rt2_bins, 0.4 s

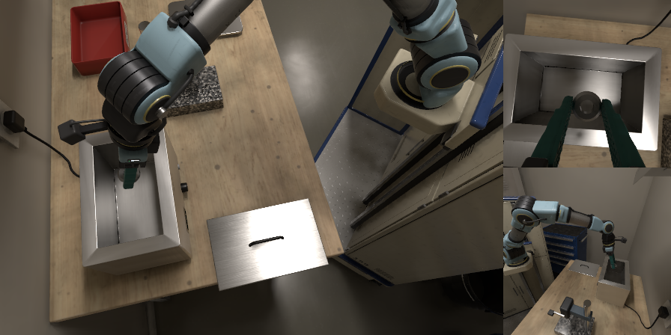R 729 -531 229, 24 -24 -94, -71 -70 0, 38. Camera 812 -225 800, -35 -19 -92, -53 85 3

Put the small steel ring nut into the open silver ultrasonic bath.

0 143 120 127 128 128 128 172
